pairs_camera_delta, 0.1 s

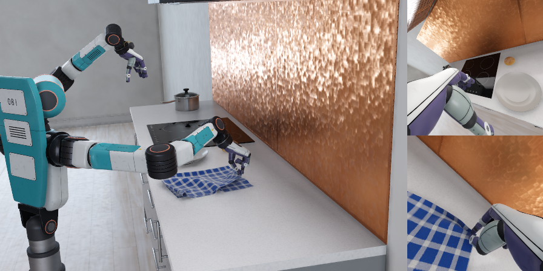R 144 142 1937, 5 97 26, 97 -11 21, 0, tips 15 41 120, 17 55 121, 7 33 70, -7 29 64, -17 31 57. L -295 -257 2184, 5 97 26, -56 24 -80, 93, tips 15 10 122, 21 -103 119, 4 -105 123, -13 -106 119, -28 -102 98. Camera 1615, -5 -96 -26

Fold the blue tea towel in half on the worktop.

R: position x=+0 y=+0 z=-3 rotation rx=+0.0 ry=+0.1 rz=+0.0 thumb thumb_x=+4 thumb_y=+25 thumb_z=-14 index index_x=+6 index_y=-29 index_z=-15 middle middle_x=+0 middle_y=+0 middle_z=+0 ring ring_x=+0 ring_y=+0 ring_z=-1 little little_x=+1 little_y=+0 little_z=+1 | L: position x=+1 y=+1 z=-2 rotation rx=+0.0 ry=+0.1 rz=+0.0
